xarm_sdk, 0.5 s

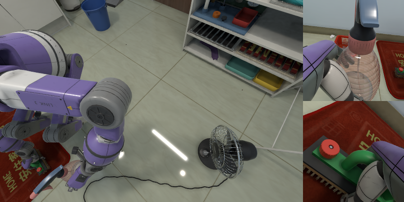R 375 -260 21, -6 -1 -100, 84 -54 -5, 46, tips 16 11 124, 20 72 125, 4 72 125, -12 71 121. L 359 249 366, -18 -58 -79, -96 27 2, 81, tips 15 -1 124, 21 -96 125, 4 -97 125, -12 -91 122. Base. Camera 285 633 1013, -43 -10 -90, -10 99 -6
right.set_servo_cartesian([375.2, -259.6, 21.4, -177.4, 2.2, 57.2])
right.set_gripper_position(406)
right.move_thumb(15.9, 11.0, 123.9)
right.move_index(20.1, 72.1, 125.4)
right.move_middle(4.1, 71.7, 124.6)
right.move_ring(-12.3, 70.7, 121.4)
left.set_servo_cartesian([359.2, 248.7, 365.6, 178.4, -37.4, -105.0])
left.set_gripper_position(714)
left.move_thumb(15.3, -0.7, 124.2)
left.move_index(21.0, -96.0, 125.4)
left.move_middle(4.4, -96.7, 125.3)
left.move_ring(-11.7, -90.5, 121.7)
base.move(0.0, 0.0, 0.0)

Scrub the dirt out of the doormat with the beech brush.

right.set_servo_cartesian([333.8, -299.4, 13.5, -177.0, 2.8, 57.5])
right.set_gripper_position(274)
right.move_thumb(19.0, 55.7, 111.7)
right.move_index(20.1, 47.7, 118.1)
right.move_middle(4.6, 61.3, 121.5)
right.move_ring(-11.8, 64.2, 120.0)
left.set_servo_cartesian([359.2, 248.7, 365.5, 178.4, -37.4, -105.0])
left.set_gripper_position(581)
left.move_thumb(16.7, -44.7, 117.2)
left.move_index(20.1, -66.0, 125.4)
left.move_middle(4.8, -81.6, 124.3)
left.move_ring(-10.6, -86.5, 121.7)
base.move(0.3, 0.4, 0.1)
